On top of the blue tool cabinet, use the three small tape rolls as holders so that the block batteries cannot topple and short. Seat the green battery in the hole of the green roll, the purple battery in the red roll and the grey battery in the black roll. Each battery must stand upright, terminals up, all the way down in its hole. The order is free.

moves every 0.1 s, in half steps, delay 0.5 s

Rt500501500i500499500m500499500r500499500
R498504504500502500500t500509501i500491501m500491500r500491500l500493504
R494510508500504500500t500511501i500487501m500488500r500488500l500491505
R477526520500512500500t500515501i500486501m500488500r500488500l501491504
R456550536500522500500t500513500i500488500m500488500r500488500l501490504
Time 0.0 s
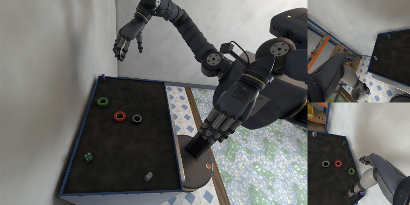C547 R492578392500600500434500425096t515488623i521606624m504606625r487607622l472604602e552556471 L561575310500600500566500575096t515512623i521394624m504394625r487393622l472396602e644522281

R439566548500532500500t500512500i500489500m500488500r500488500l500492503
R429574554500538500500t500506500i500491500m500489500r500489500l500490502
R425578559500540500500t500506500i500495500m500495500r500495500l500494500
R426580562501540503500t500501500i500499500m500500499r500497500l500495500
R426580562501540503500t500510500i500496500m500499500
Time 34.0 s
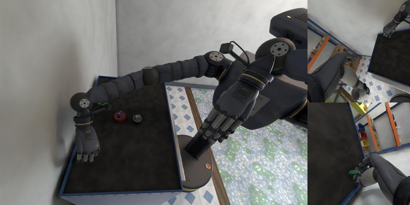C547 R462643304473594479562500422012t515533624i521560625m504560625r487555622l472557609e515597383 L561575310500600500566500575096t515512623i521394624m504394625r487393622l472396602e644522281

hold
R500500500
hold
hold
hold
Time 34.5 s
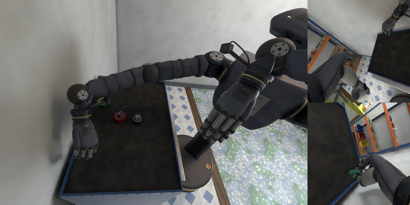C547 R462634304473594479562500422012t515534624i521560625m504561625r487554622l472556609e514593384 L561575310500600500566500575096t515512623i521394624m504394625r487393622l472396602e644522281

R502496501
R501490503e497490507
R500488513501504498500
R499486530502510496500
R495490560503520495500
R492496590503530493500
R491500614503536490500
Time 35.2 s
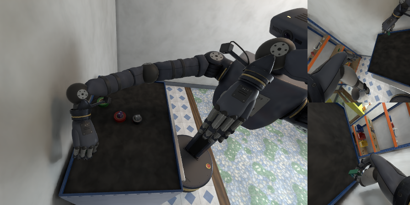C547 R462633304473594479562500422012t515534624i521560625m504561625r487554622l472556609e514593384 L561575310500600500566500575096t515512623i521394624m504394625r487393622l472396602e644522281

R492502627501538489500
R493502628502540487500
R494500622502540487500e522482615
R491498618502538487500
R490496622502538487500
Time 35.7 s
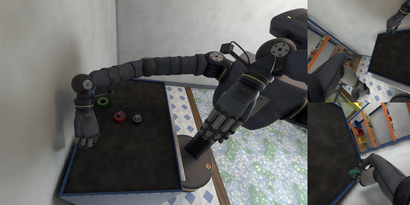C547 R461631319474596486548500412012t515534624i521560625m504561625r487554622l472556609e512594406 L561575310500600500566500575096t515512623i521394624m504394625r487393622l472396602e644522281

R491498624499540488500
R493502624499538488500
R491504609498534490500
R488508588499528493500
R492520554501518494500
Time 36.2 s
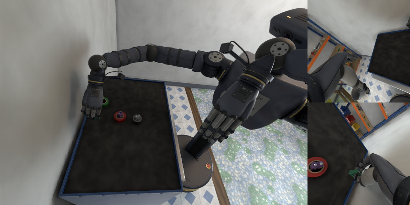C547 R459632353481598495513498401011t515534624i521560625m505561625r487554622l472556609e518590436 L561575310500600500566500575096t515512623i521394624m504394625r487393622l472396602e644522281

R497530525500510496500
R499528506
R500518500
hold
hold
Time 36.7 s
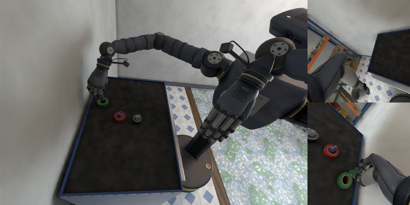C547 R456633381488599498482496402011t515534624i521560625m505560625r487554622l472556609e527583453 L562575310500600500566500575096t515512623i521394624m504394625r487393622l472396602e644522281

hold
hold
hold
hold
R501498498
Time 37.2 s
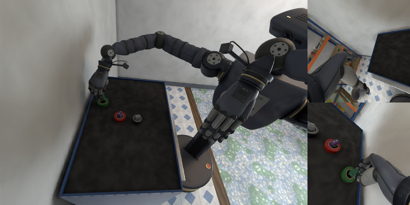C547 R456638383490599499479497402011t515534624i521560625m505560625r487554622l472556609e527583453 L561575310500600500566500575096t515512623i521394624m504394625r487393622l472396602e644522281

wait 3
R501506498
R499514497501500498500
R494518499
R493516501502500501500
R500516500504500511500
R511516496506500521500
R515514496506502525500
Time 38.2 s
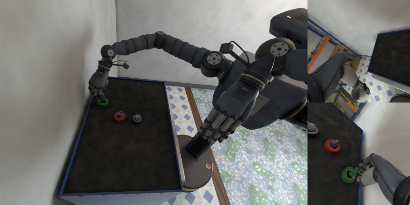C547 R456639382490599499480497402011t515534624i521560625m505560625r487554622l472556609e527584452 L561575310500600500566500575096t515512623i521394624m504394625r487393622l472396602e644522281

R515512496505500522500
R510508498503500517500
R505506498502500510500
hold
R501500498
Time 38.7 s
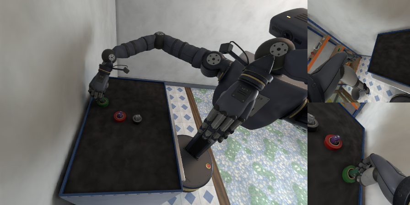C547 R456644382481598502480498402011t515534624i521560625m505560625r487554622l472556609e528582455 L561575310500600500566500575096t515512623i521394624m504394625r487393622l472396602e644522281

hold
hold
R500500500t500509497i500494498m500497499
R500502500t500499500i500499500m500499500
Rt500498500i500502500m500501500r500502500l500502500
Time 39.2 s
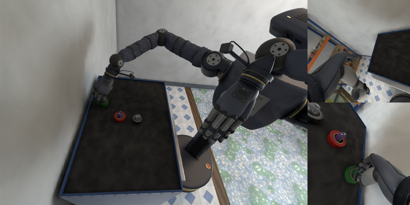C547 R457645381471595504480498402011t515534624i521560625m505560625r487554622l472556609e530581456 L561575310500600500566500575096t515512623i521394624m504394625r487393622l472396602e644522281

R500496500t500498500i500503500m500503500r500503500l500503500
R499484502t500497500i500504500m500504500r500505500l500505500
R499468502t500493500i500508500m500508500r500508499l500508500
R500440500t500485500i500515500m500513500r500519500l500516501
R500416500t500485500i500515500m500514500l500516501
R498412508498500490500m500511500l500515500
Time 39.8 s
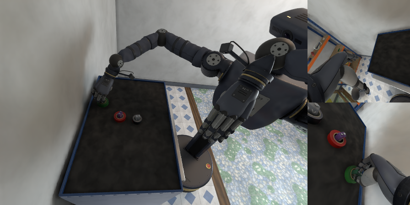C547 R457645381471596504480498402015t515531624i521562625m504561625r487555622l472557609e530581456 L561575310500600500566500575096t515512623i521394624m504394625r487393622l472396602e644522281

R498420519497500479500r500509500l501510499
R494434526496500467500
R492446530496500462500
R495464524495500469500
R497480516498500481500
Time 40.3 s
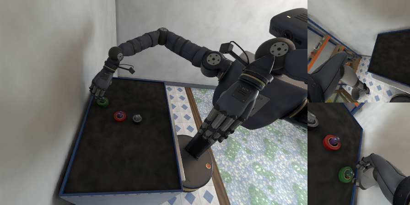C547 R457631382471596504480498402046t515516624i521578625m504577625r487574622l472575610e531579457 L561575310500600500566500575096t515512623i521394624m504394625r487393622l472396602e644522281

R498492508500500491500
hold
hold
hold
hold
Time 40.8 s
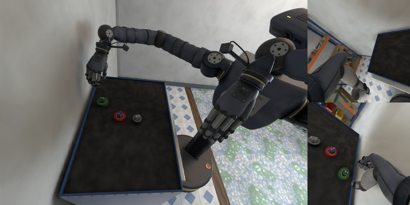C547 R457617388498600500479499402052t515513624i521580625m504580625r487581622l473583609e526582451 L561575310500600500566500575096t515512623i521394624m504394625r487393622l472396602e644522281

hold
hold
hold
hold
hold
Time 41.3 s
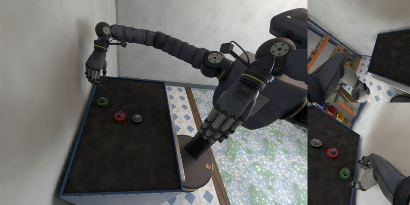C547 R457616389500600500479500402052t515513624i521580625m504580625r487581622l473583609e526583451 L561575310500600500566500575096t515512623i521394624m504394625r487393622l472396602e644522281

hold
hold
hold
hold
hold
